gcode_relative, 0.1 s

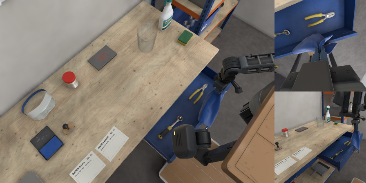R 451 -204 215, -15 -1 -99, -12 -99 3, 8. Camera 504 422 1179, 26 -31 -91, -75 -66 1

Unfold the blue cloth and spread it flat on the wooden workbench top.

G91 G1 X11.4 Y6.8 Z17.0 A-0.5 B2.8 C-2.6 S5.5
